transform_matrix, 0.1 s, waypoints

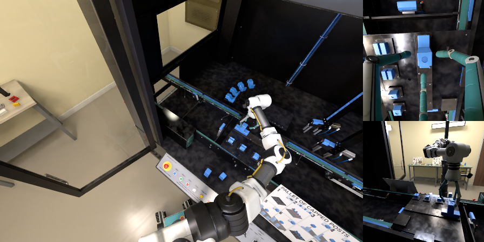R 496 -724 266, 4 0 -100, -2 -100 0, 68, tips 0 -40 200, 35 21 199, -34 20 199. Base. Camera 43 -38 1276, 54 -18 -83, -33 -94 -1
matrix: 0.999 -0.025 0.043 0.496 -0.025 -1.000 0.002 -0.724 0.043 -0.003 -0.999 0.266; gripper: 0.068; thumb: 0.000 -0.040 0.200; index: 0.035 0.021 0.199; middle: -0.034 0.020 0.199
base: 0.000 0.000 0.000

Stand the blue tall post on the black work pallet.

matrix: 0.999 -0.025 0.042 0.469 -0.025 -1.000 0.004 -0.668 0.042 -0.005 -0.999 0.282; gripper: 0.067; thumb: 0.000 -0.040 0.199; index: 0.036 0.020 0.199
